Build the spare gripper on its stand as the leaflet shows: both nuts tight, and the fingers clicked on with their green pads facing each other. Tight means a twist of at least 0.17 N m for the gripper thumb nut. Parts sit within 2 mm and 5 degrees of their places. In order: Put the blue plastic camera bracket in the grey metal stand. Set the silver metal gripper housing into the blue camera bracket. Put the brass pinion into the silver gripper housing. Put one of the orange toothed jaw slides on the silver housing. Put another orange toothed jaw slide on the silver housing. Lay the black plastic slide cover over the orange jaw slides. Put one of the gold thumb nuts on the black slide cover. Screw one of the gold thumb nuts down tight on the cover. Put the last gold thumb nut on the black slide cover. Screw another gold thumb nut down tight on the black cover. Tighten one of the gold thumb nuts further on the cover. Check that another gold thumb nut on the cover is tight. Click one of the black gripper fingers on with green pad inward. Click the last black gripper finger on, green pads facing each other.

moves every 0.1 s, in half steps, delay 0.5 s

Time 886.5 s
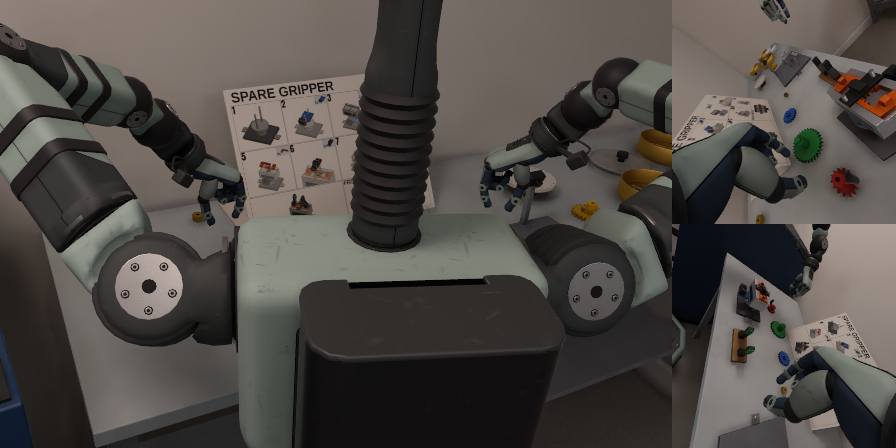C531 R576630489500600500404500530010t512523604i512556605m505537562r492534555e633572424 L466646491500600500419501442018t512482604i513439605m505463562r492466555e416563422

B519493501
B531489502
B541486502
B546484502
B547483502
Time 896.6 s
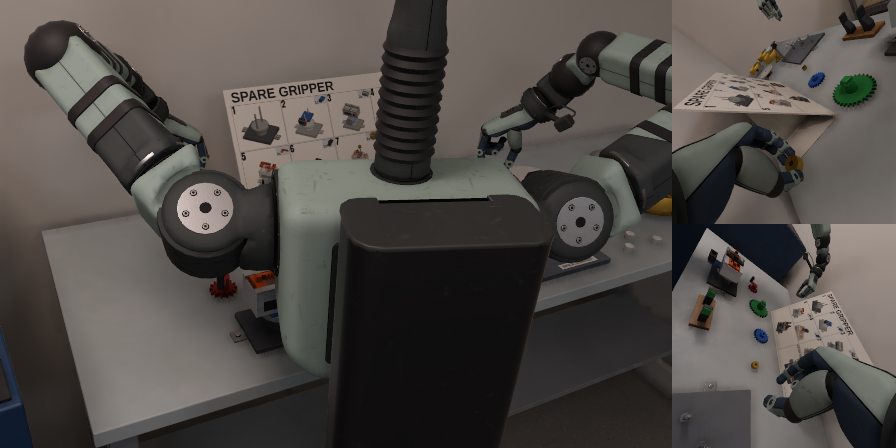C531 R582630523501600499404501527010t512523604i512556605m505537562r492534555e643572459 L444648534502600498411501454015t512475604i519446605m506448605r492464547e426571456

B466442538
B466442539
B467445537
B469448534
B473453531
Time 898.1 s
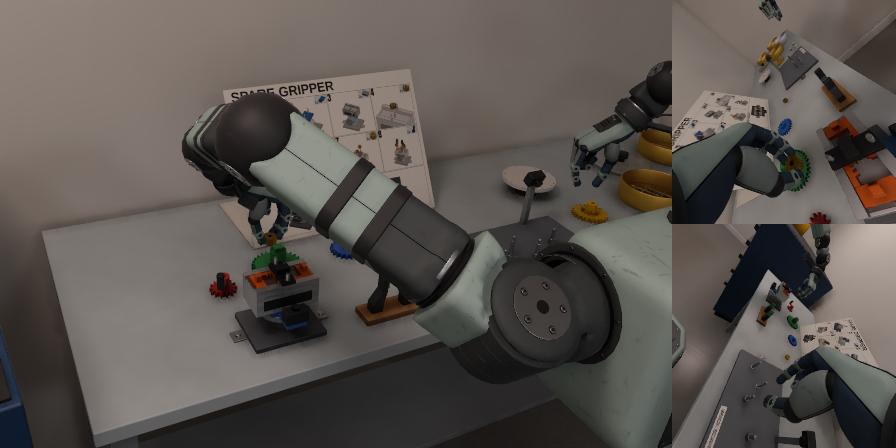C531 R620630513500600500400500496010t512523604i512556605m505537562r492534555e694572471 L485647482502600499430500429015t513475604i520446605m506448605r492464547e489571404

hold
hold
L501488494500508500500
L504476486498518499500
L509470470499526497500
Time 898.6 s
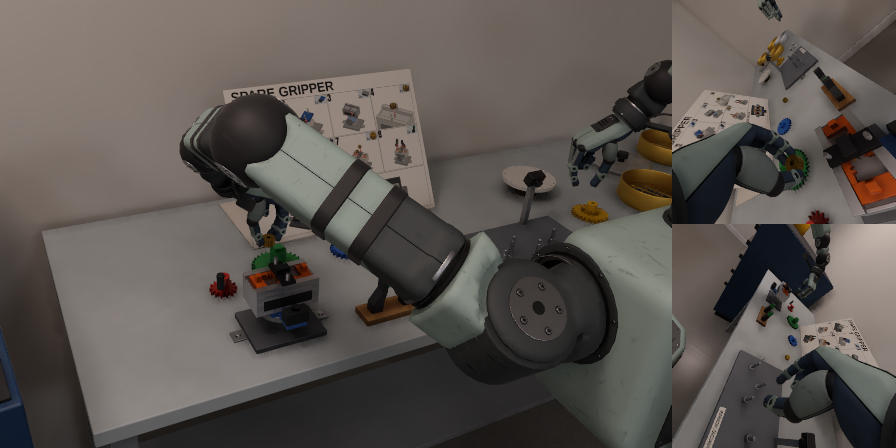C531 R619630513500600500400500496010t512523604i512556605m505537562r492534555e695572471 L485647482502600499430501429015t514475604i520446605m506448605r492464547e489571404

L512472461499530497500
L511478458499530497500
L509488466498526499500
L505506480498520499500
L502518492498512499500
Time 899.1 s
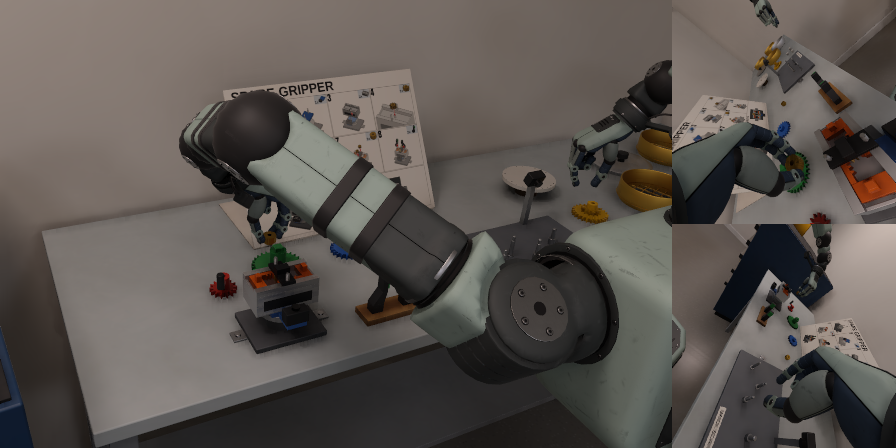C531 R619630513500600500400500496010t512523604i512556605m505537562r492534555e695572471 L485644480502600498424500435015t514475604i520446605m506448605r492464547e489569403

L500514496498506499500
hold
L502498497t500490497m499504499
hold
hold
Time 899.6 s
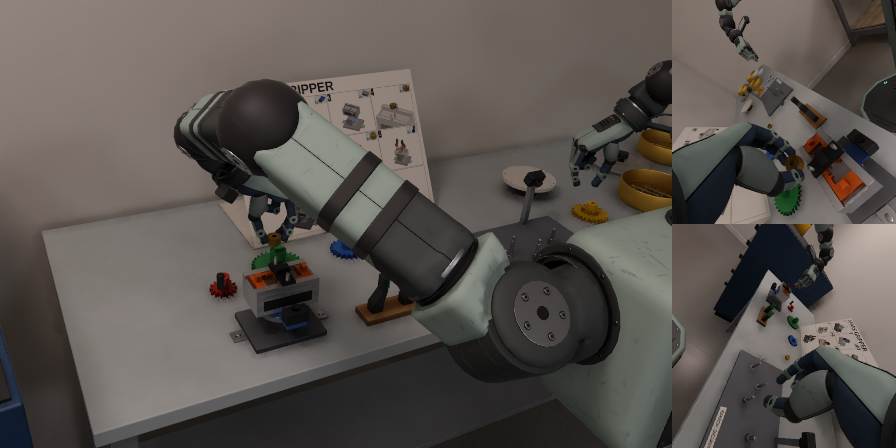C531 R620630513500600500400500496010t512523604i512556605m505537562r492534555e695572471 L487642472503600497411502454015t514475604i520446605m506448605r492464547e490568403

hold
L502506501504500500500
L503510502507500500500
L503510499
L499508497i499506498
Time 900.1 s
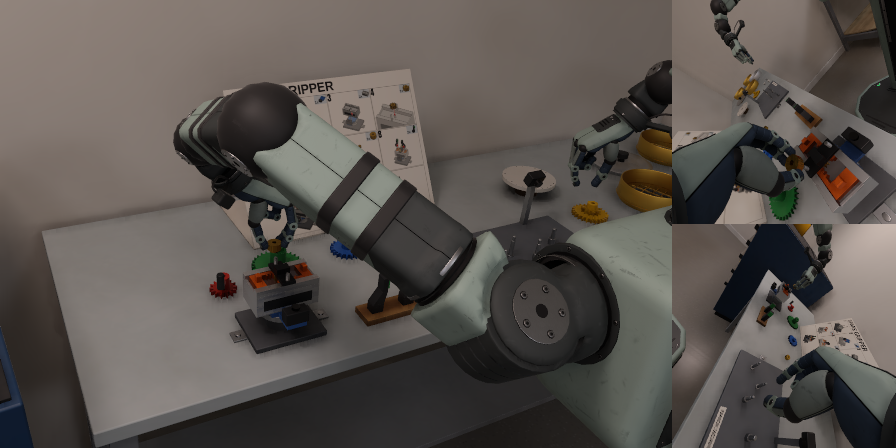C531 R620630513500600500400500496010t512523604i512556605m505537562r492534555e695572471 L487643472504600496410502456015t513474604i520446605m505448605r492464547e490568403

L499506497
hold
L501502498
hold
hold
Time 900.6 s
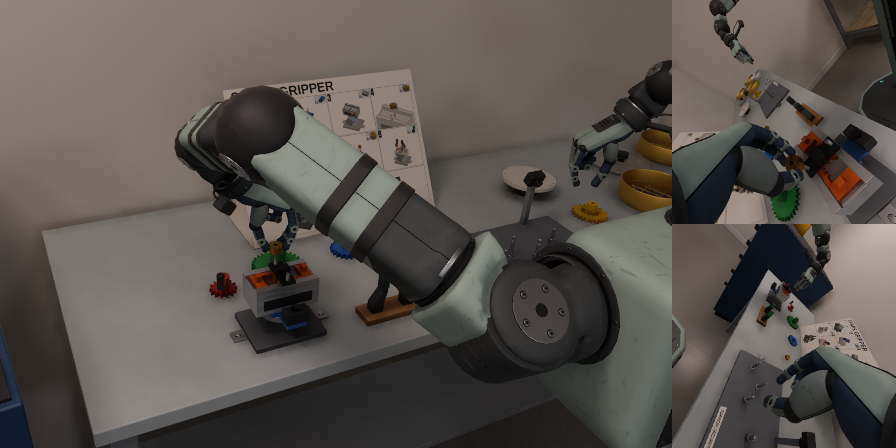C531 R619630513500600500400500496010t512523604i512556605m505537562r492534555e695572471 L488645473504600499410503456015t513474604i520445605m505448605r492464547e489569403

L502500497
L502502497
L499504497
L499504497
L501504498
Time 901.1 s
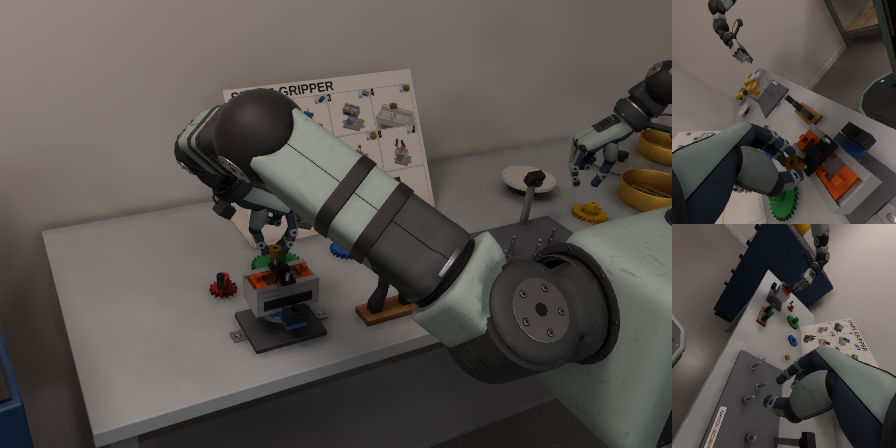C531 R619630513500600500400500496010t512523604i512556605m505537562r492534555e695572471 L488646473504600499410503456015t513474604i520446605m505448605r492464547e489570403

hold
hold
hold
L499502497506500501500
L500506496508500502500
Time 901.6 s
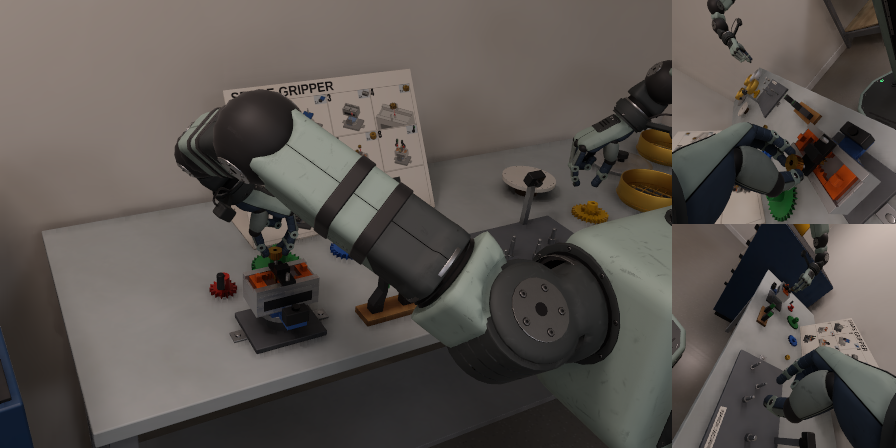C531 R619630513500600500400500496010t512523604i512556605m505537562r492534555e695572471 L488647473504600499410503456015t513474604i520446605m505448605r492464547e489570403

L500506496
L501504498502500501500
Lt501492498i498508498
hold
hold
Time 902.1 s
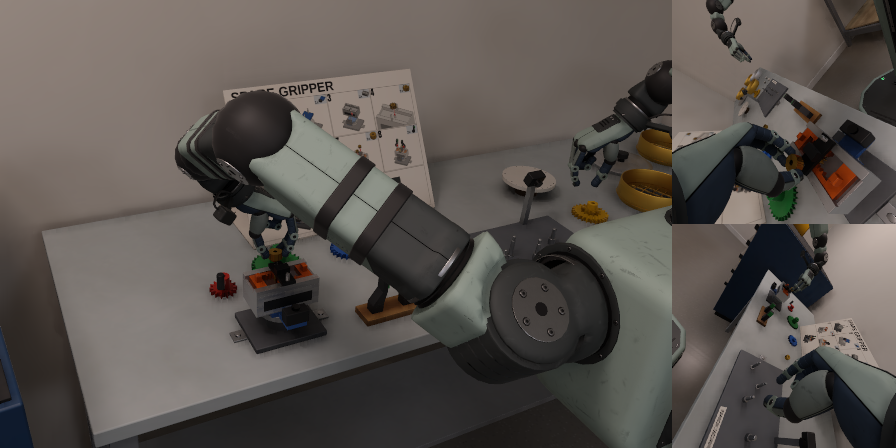C531 R620630513500600500400500496010t512523604i512556605m505537562r492534555e695572471 L488649473503600502410504456014t513474604i520445605m505448605r492464547e488570402

L501500498498496503500t501496499i500504499m500501500
L501500498494492506500t500499500i501500500m500499500
L501500498495488504500t500501500i500499500
L501498498499482502500i500499500m500499500
L501498498500450500500i500499500m500499500
L504498498501418498500t500501500i500498500m500498500
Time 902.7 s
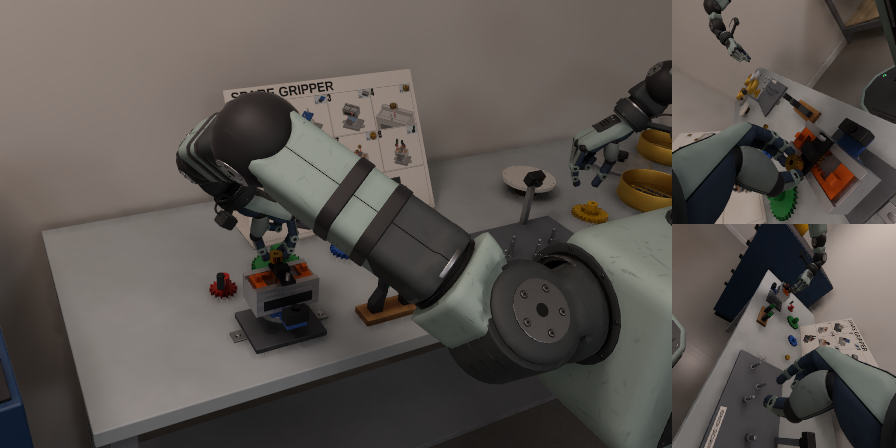C531 R620630513500600500400500496010t512523604i512556605m505537562r492534555e695572471 L488649473502600502411503455015t513474604i520446605m505449605r492464547e489570402

L505496496501400498500t500504500i500495500m500496500e487490432
L505494496500398500500i500497500m500496500
L503496499500398500500t501503499i500499500
L502498501500400500500t501501500m500497500r500501502
L500498500500398500500r500501504
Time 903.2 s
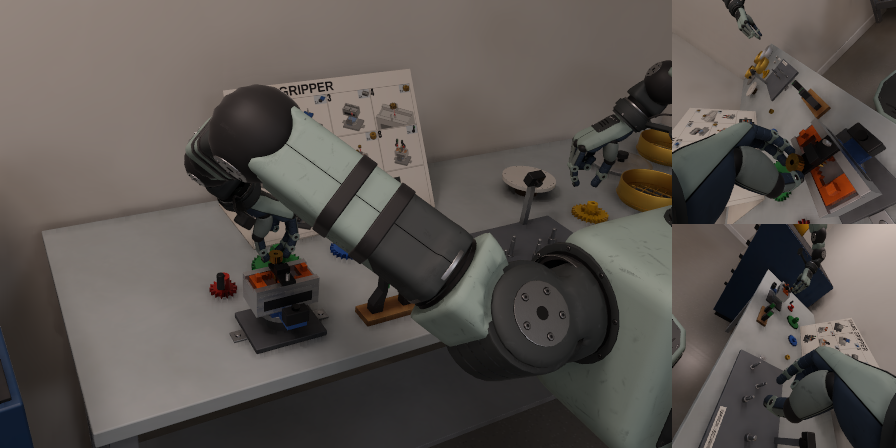C531 R619630513500600500400500496010t512523604i512556605m505537562r492534555e695572471 L488649473500600500433500426019t512477604i521444605m505447605r492464547e488567395

L503498499500398500500r500501504e535466551
L504498500501398498500t506499500
L506500501499398497500t509500501
L508500502499396497500t512501501
L511500504500396500500t514502502
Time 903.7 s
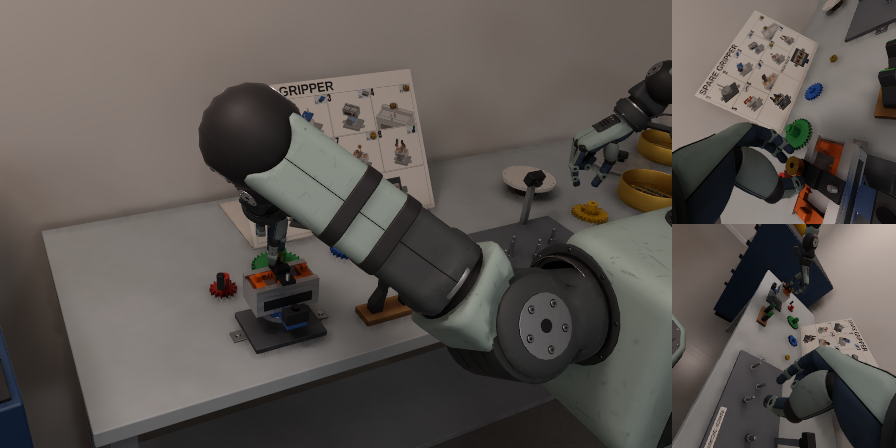C531 R619630513500600500400500496010t512523604i512556605m505537562r492534555e695572471 L488649472500600500511500401027t509481604i521441605m505442605r492465548e489563387

L513500506500396500500t516504502
L514502508501396498500t517507503
L507504504500394500500t514506501e569534591
L503504499498392499500t506502500e578536587
L500502496499394497500t497500500r500501502e583542580
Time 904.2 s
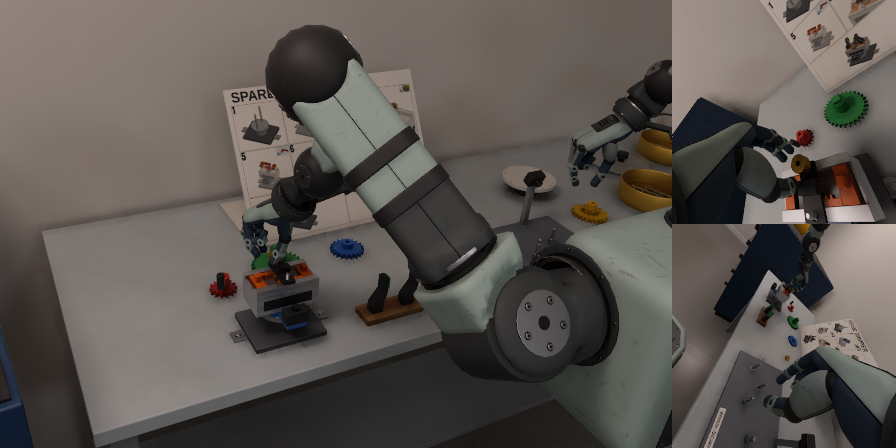C531 R619630513500600500400500496010t512523604i512556605m505537562r492534555e694572471 L486648471500600499591500458021t502475602i521441605m505441605r492466552e506554411

L499500495501398498500t493499500i499499500m501499500r500501503e572556574
L499502495500398500500t493499500e562576568
L502502497500404500500r500500502
L503500499501442498500
L503500499501478498500
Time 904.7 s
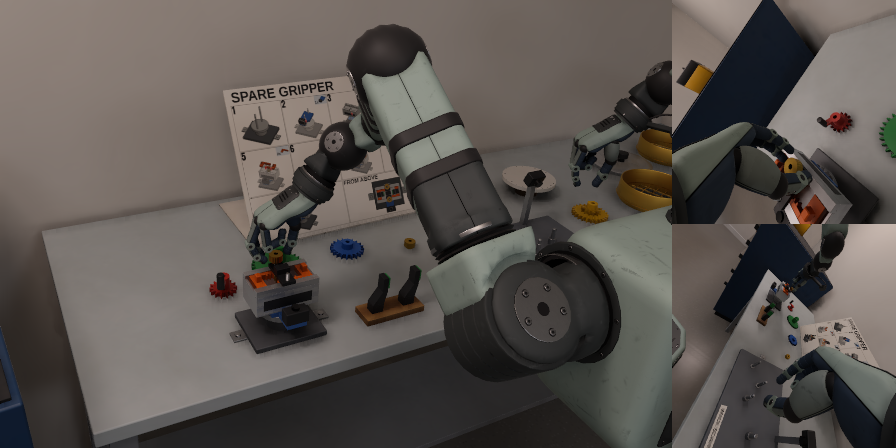C531 R620630514500600500400500496010t512523604i512556605m505537562r492534555e695572471 L488649472500600500587500549029t520482605i521441605m505441605r492466552e525561433

hold
hold
Lm499501500
hold
Lm499502500
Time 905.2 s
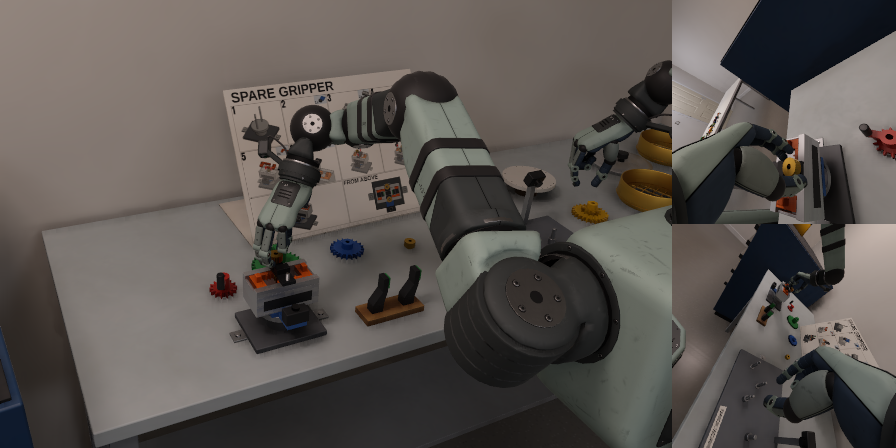C531 R620630514500600499400500496010t512523604i512556605m505537562r492534555e695572471 L488649473500600501540500592029t513481605i520440605m506439605r492466555e534576445

L500502496
hold
hold
Lm500502500
hold
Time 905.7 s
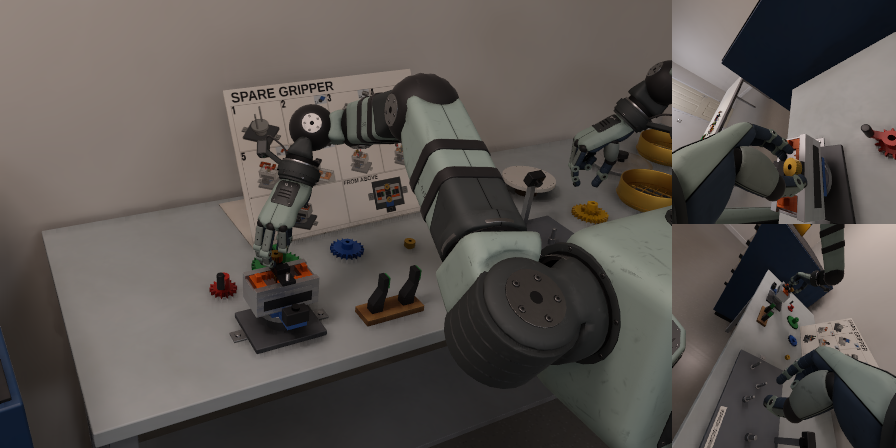C531 R620630513500600500400500496010t512523604i512556605m505537562r492534555e695572471 L488649472500600500540500592029t513481605i520440605m505439605r492466555e534577445

L502500497500502500500t500496500i500503500m500501500
L502500497500506500500t500494500i500505500e503490495
L502500497500508500500
L503500495501508498500t500495500i500505500m500501500
L500500496501512498500t500500499i500505500
L500500496500516500500i500505500
L499500495500538500500t499497499i500500499
L499500495502574501500t499491498i500502499m500503499
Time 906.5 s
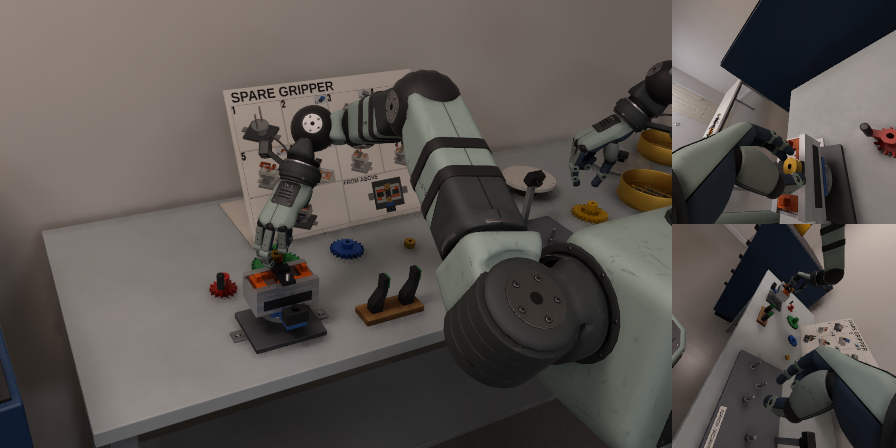C531 R620630513500600500400500496010t512523604i512556605m505537562r492534555e695572471 L488649472500600500543500590024t513478605i520444605m505439606r492466555e534576444

L499498497502600501500t500486497i499504498m500505498r500500498
L500498496502608501500t500485496i499505499m500506498
L499498495502610501500r500500497
L498500496502610501500t500488497i499507498
L496500495502610501500t499489497r500500498
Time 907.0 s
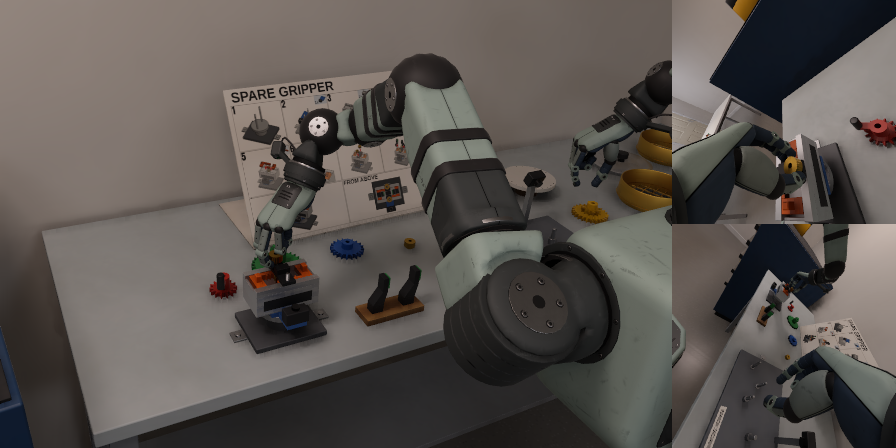C531 R620630514500600499400500496010t512523604i512556605m505537562r492534555e695572471 L488649472500600500570500572020t514477604i520448605m505441605r492466555e532566439

L498500496502608501500r500500498
L497500498500608500500r500500498
L497500498500610500500
L497500498502612501500t501489497r500500498
L495500497502610501500
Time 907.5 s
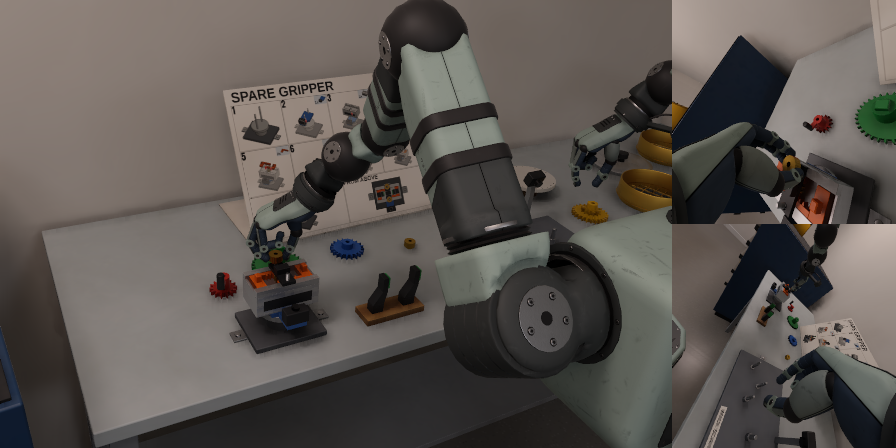C531 R620630513500600500400500496010t512523604i512556605m505537562r492534555e695572471 L489649473500600500598500480015t514474604i520447605m505445604r492466552e526549422

L494500499502608501500
L492500498503610502500t497492497i500502499m500503499r500499499
L489500498503610502500t494493498
L488500500502610501500t496492497i500501500r500499499
L487500499501610503500r500499499
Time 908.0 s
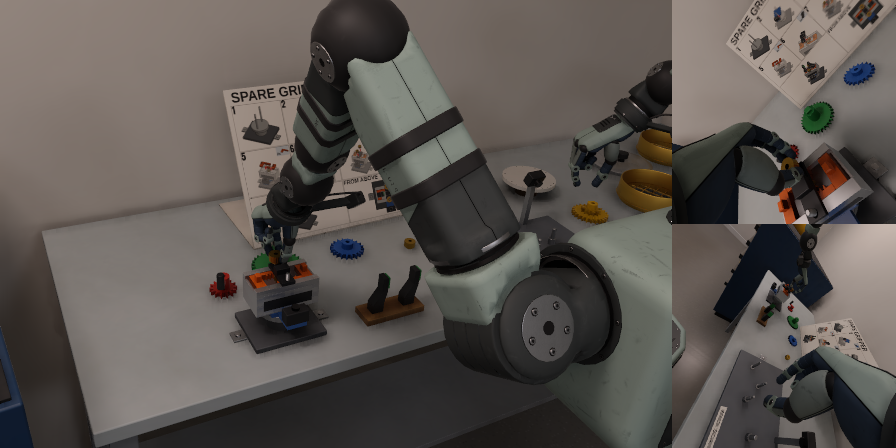C531 R620630513500600500400500496010t512523604i512556605m505537562r492534555e694572471 L489649473500600500546499411012t515472604i519450604m505444604r492466549e511547405

L487498499501610503500t494494498i500502500m500501500
L487498499501610503500r500499499
L486500501501610503500m500501500
L486500501501610503500i499504499m500501500
L487500502501610503500t491500501m500501500
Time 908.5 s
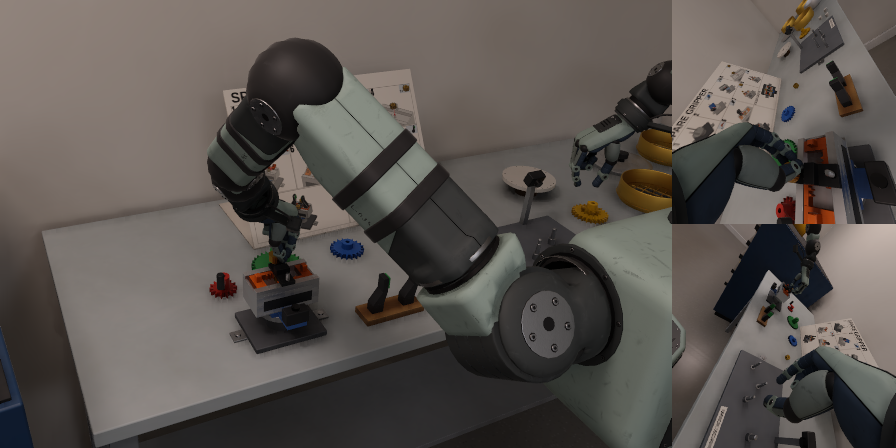C531 R620630513500600500400500496010t512523604i512556605m505537562r492534555e694572471 L490649472500600500441500419001t521464601i519453603m505447603r492465548e496559402

L488500500501610503500
L489498498501610503500m500501500
L487498494498610503500i501507498m500501500e536546561
L485500493498610503500i502508498e551516559
L483502490498612503500e559500554
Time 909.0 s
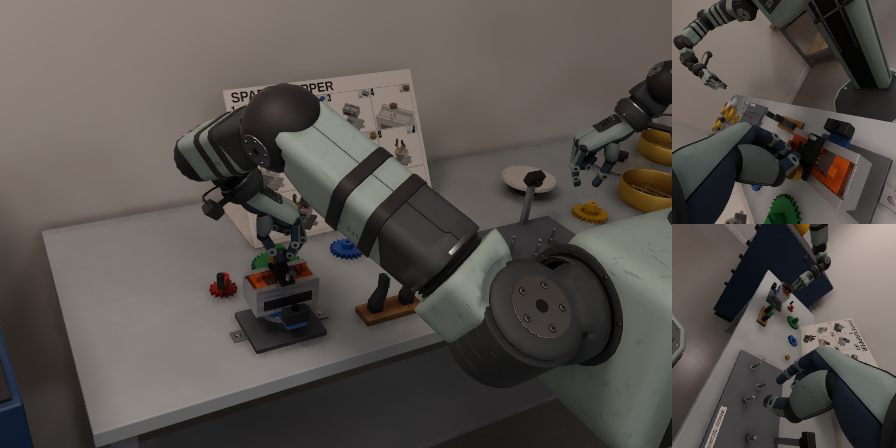C531 R620630513500600500400500496010t512523604i512556605m505537562r492534555e694572471 L490649472500600501400500506000t526457599i518451605m505449603r492464547e494576417

L479506485497612505500m500501500e564492548
L472506485497588505500e551496535
L466506487495544504500
Lt492507504m500501500
hold
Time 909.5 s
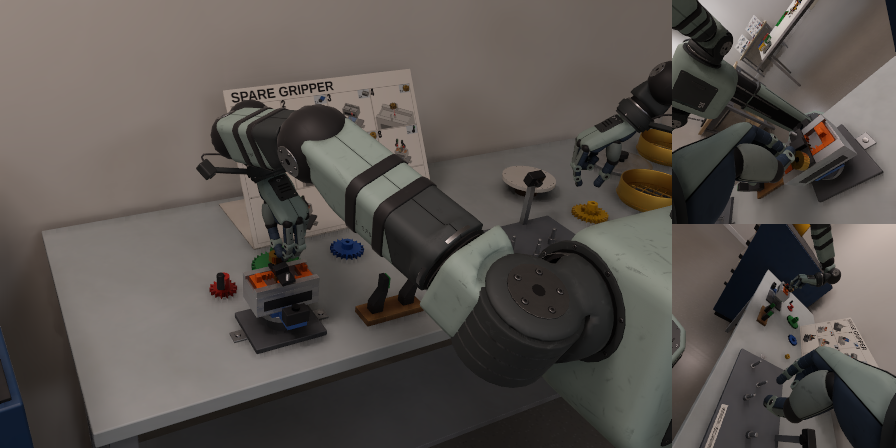C531 R621630514500600499400500497010t512523604i512556605m505537562r492534555e695572471 L492648474501600502451499587000t523450596i516449606m505450603r492464547e504583432

hold
L508498502502496501500t495506503i499507498m500501500r500500501
L506498501502492501500t493514505i500500499m500497501r500501504
L506498501502490501500t492523506i500493499m500493501r500503506
L507496504499482502500t492526506i500491500m500491502r500501505
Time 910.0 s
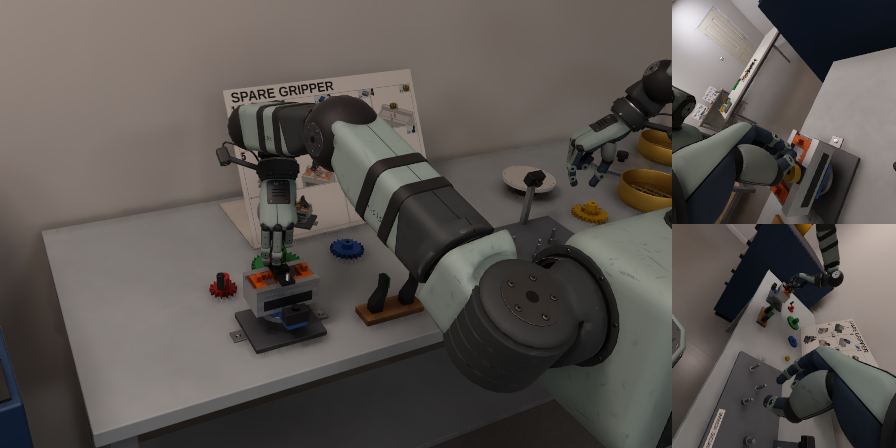C531 R618630513501600500400501496010t512523604i512556605m505537562r492534555e694572471 L487649471501600500488500599000t519455598i520450606m505449604r492464547e510582436

L509498505500448500500t490527505i500492500m500491501r500500505
L510500503500412500500t488525503m500494501r500500504
L504500498500392500500
L507500500501388498500t499501500
L512502503501388498500t502495500i497497500
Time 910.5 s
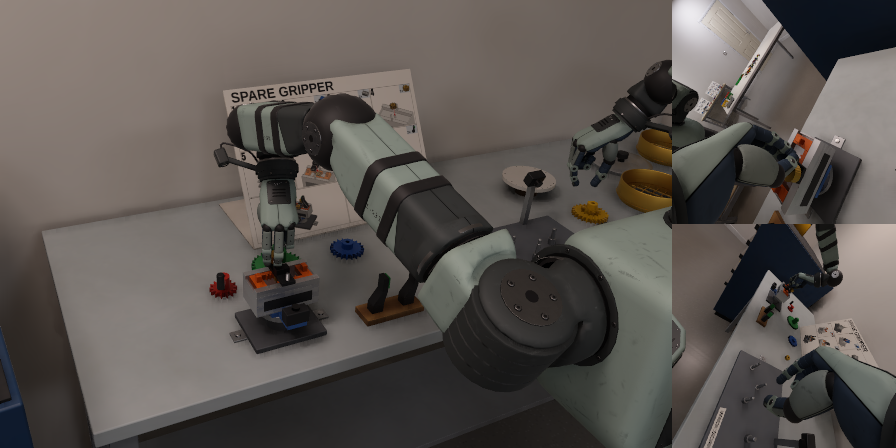C531 R619630513500600500400500496010t512523604i512556605m505537562r492534555e694572471 L488649471500600500480500598008t521465601i520444605m505444604r492466552e509581435

L516502508498386499500t503494500i496495501m500500501
L518502513500388500500t502496500i496492502
L509502508498386499500i498496501m500501500
L499500497499388497500i500499500
L495498492501388498500i501501500m500501500
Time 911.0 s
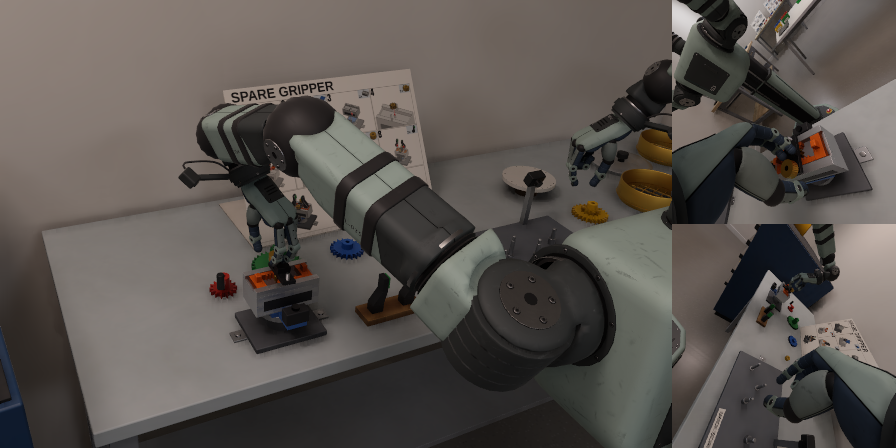C531 R618629512501600500400501496010t512523604i512556605m505537562r492534555e694572471 L486648470500600500410500544030t511485604i523446604m505439605r492466556e498577423

L496498495501388498500m500501500
L501500498500388500500e494470429
L502500501500390500500
L502498501500392500500
L500498500500390500500
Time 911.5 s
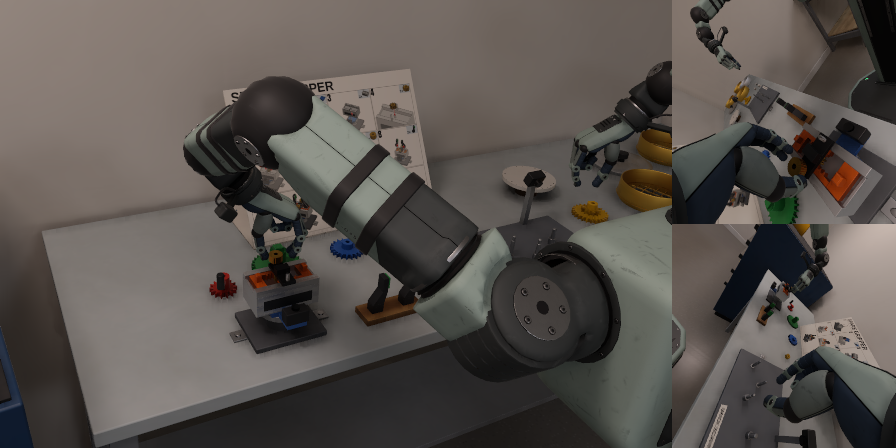C531 R620630513500600500400500496010t512523604i512556605m505537562r492534555e695572471 L489649473500600500415500447029t513481604i519440605m505440606r492466556e492566403

L498500499500390500500
L501500498500392500500
L504498500498394499500t506499501
L509498501499392497500t508500501
L511500502501390498500t512501501e577492605
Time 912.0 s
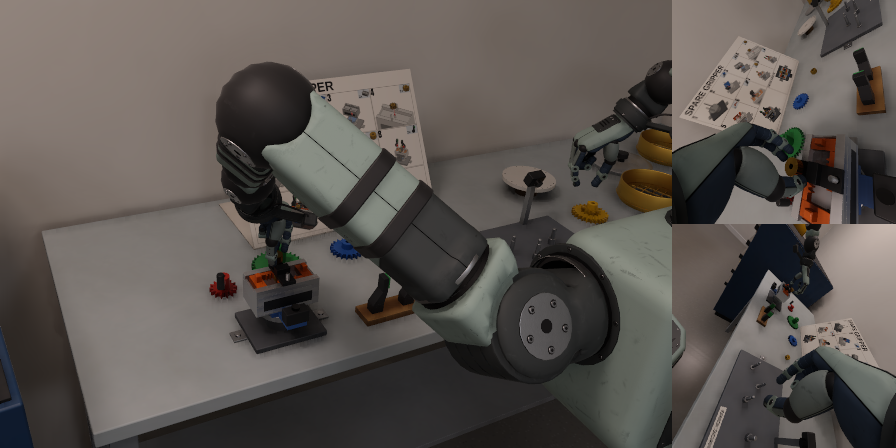C531 R619630513500600500400500496010t512523604i512556605m505537562r492534555e694572471 L488649472500600500501500400029t510482604i520440605m505440606r492466556e493557390

L511500504500388500500e573512607
L514500508501388498500t516506502
L515504509501388498500t517509503
L503502502500386500500t508504501
L500504496498386499500t498501500e553560583
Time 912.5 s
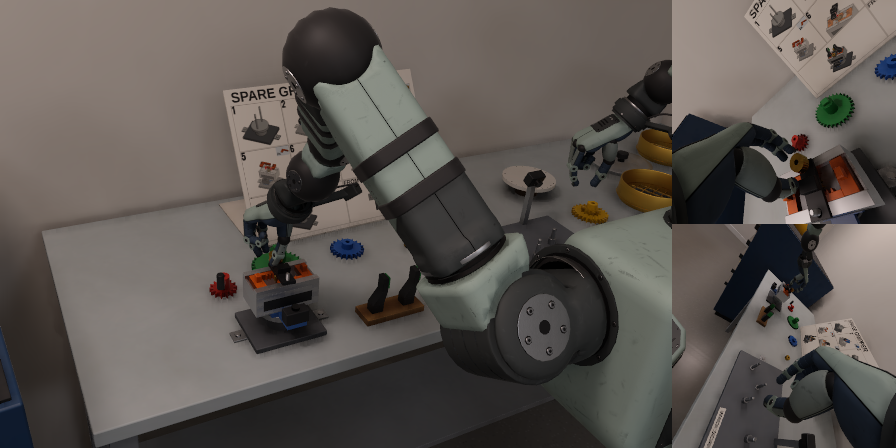C531 R619630513500600500400500496010t512523604i512556605m505537562r492534555e694572471 L486648471500600500584500445023t502476603i520440605m505440606r492466556e509550409

L500504493499388497500t495499500e562566579
L500502496500392500500t494498500e562576572
L501500498500402500500
L503500499501430498500e530574546
L503502499501468498500
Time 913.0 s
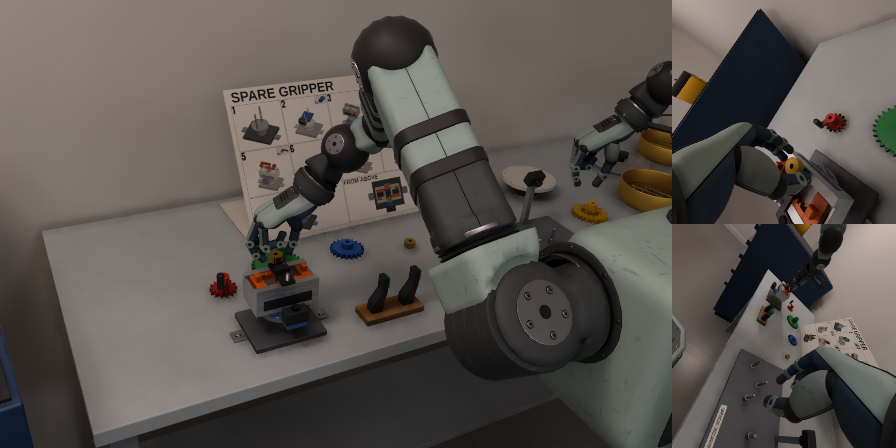C531 R620630514500600499400500496010t512523604i512556605m505537562r492534555e695572471 L488648472500600500591500542030t519483605i520440605m505440606r492466556e524560432

hold
hold
hold
Lm499502499
Lt500497500i500503500
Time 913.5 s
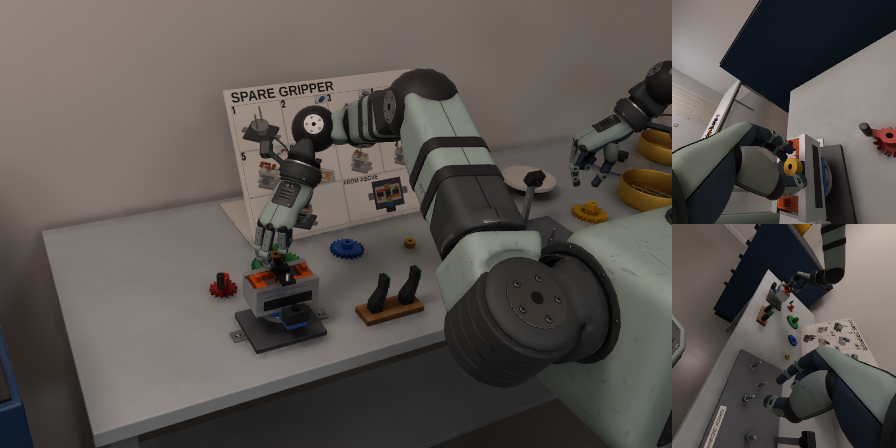C531 R620630514500600499400500496010t512523604i512556605m505537562r492534555e695572471 L488649472499600500540500592029t513481605i520440605m506439606r492466556e534576445

L502500497500504500500t500494500i500506500m500501500
L502500497500508500500t500494500
L502500497501510498500t500499500i500506500
L500500496501510498500i500506500
L499500495500514500500t499500499i500506499
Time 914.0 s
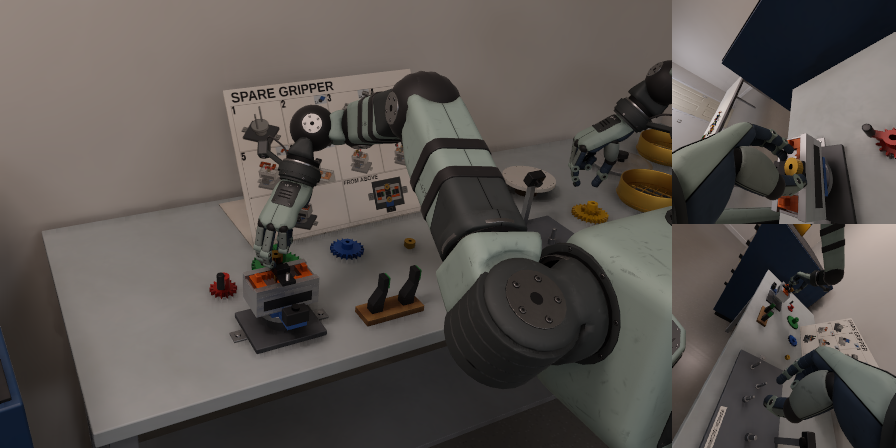C531 R620630513500600500400500496010t512523604i512556605m505537562r492534555e695572471 L488649472500600500540500592028t513480605i520441605m505439605r492466556e534576445

L498500496500526500500t500494498i500502499m500502499r500500499
L498500496500558500500t500488497i499502499m500504499r500500498
L499500497502590501500t501483496i499504498m499506498r500500497e489420449
L500498496502608501500i499505498
L500498493502610501500t500487496i499506498r500500498
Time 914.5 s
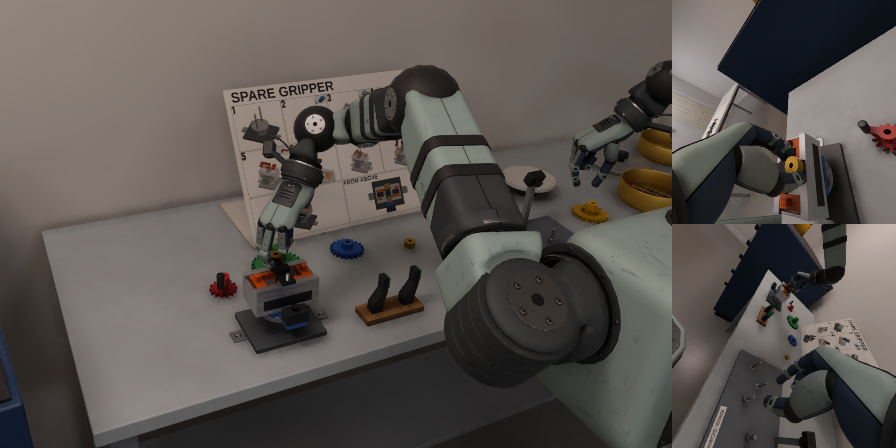C531 R620630513500600500400500496010t512523604i512556605m505537562r492534555e695572471 L489649472500600500549500587022t513478605i520449606m506440606r492466556e533573443

L497498493502610501500r500500498
L496500495502610501500t498489497r500500498
L496500495502612501500i499508498r500500498
L496500495502610501500r500500498
L498500496502610501500
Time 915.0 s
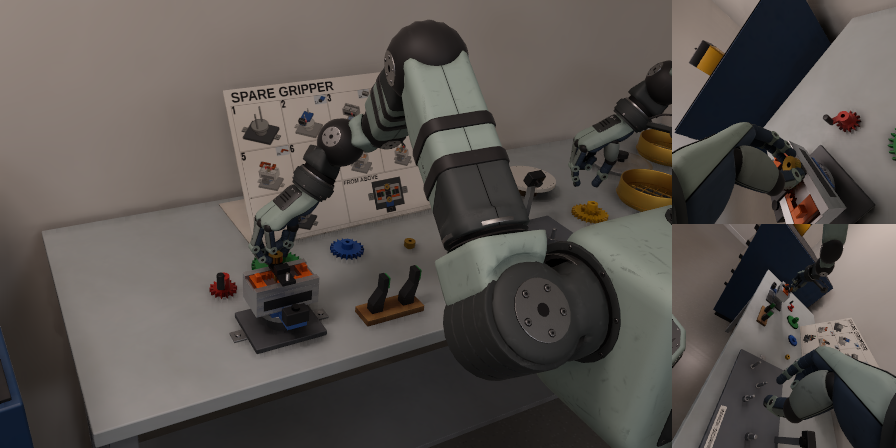C531 R620630513500600499400500496010t512523604i512556605m505537562r492534555e695572471 L489649473500600500596500528015t515474604i520448605m505445604r492466553e530555431

L497500498502610501500r500500498
L495500497502612501500
L492500498502612501500i499503499m501503499r500499498
L490500497501610503500t496491497
L489500498502610504500m500503499
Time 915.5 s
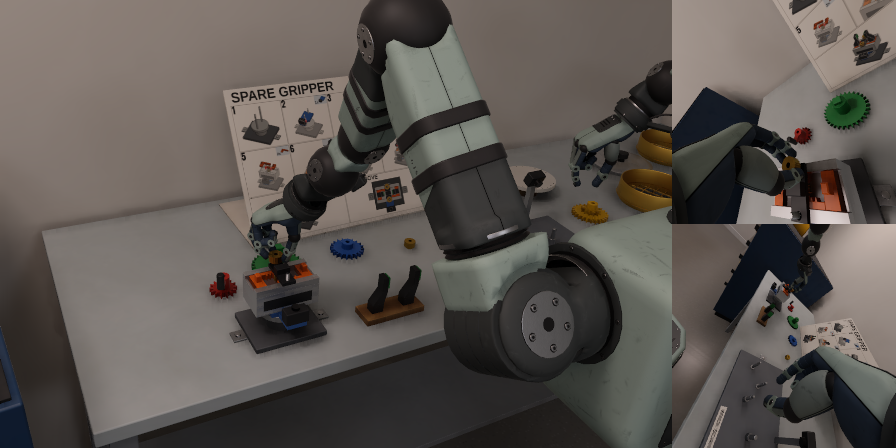C531 R620630513500600500400500496010t512523604i512556605m505537562r492534555e694572471 L489649473500600500576500435014t514473604i520449605m505444604r492466550e518546412

L489500498503612502500t492494497r500499499
L487500499502610501500t496492497i500503499m500502500
L485498498502610501500r500499499
L484498500503610502500
L488500500502610504500
